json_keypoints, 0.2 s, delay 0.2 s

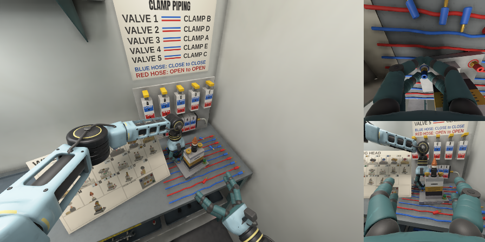R 357 -65 1011, 77 64 7, 64 -77 0, 112, tips 19 -66 131, 19 66 131, -19 66 131, -19 -66 131. L 542 104 894, -8 -6 -100, 55 -83 0, 0, tips 19 5 131, 19 -6 131, -19 -12 130, -19 13 131. Base. Camera 138 13 1467, 77 12 -62, 16 -99 0
{"right": {"points": [265.6, -142.0, 1003.0, 315.1, -14.6, 1011.2, 399.7, -115.6, 1011.0], "thumb": [18.6, -65.9, 131.1], "index": [18.6, 65.8, 131.2], "middle": [-18.6, 65.8, 131.2], "ring": [-18.6, -65.8, 131.2]}, "left": {"points": [551.7, 111.2, 1013.3, 547.5, 96.1, 893.9, 536.5, 112.7, 893.8], "thumb": [18.5, 5.2, 130.7], "index": [18.6, -6.3, 131.0], "middle": [-18.6, -12.1, 130.5], "ring": [-18.6, 12.6, 130.7]}, "base": [0.0, 0.0, 0.000]}

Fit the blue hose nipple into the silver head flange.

{"right": {"points": [265.4, -141.7, 1003.1, 315.0, -14.4, 1011.2, 399.5, -115.3, 1011.2], "thumb": [18.6, -65.8, 131.2], "index": [18.6, 65.7, 131.2], "middle": [-18.6, 65.7, 131.2], "ring": [-18.6, -65.7, 131.2]}, "left": {"points": [552.2, 111.1, 1009.8, 548.0, 95.9, 890.4, 536.9, 112.6, 890.4], "thumb": [18.5, -0.3, 128.4], "index": [18.6, 3.3, 126.7], "middle": [-18.6, -3.6, 127.4], "ring": [-18.6, 5.0, 127.7]}, "base": [-0.1, 0.1, 0.000]}
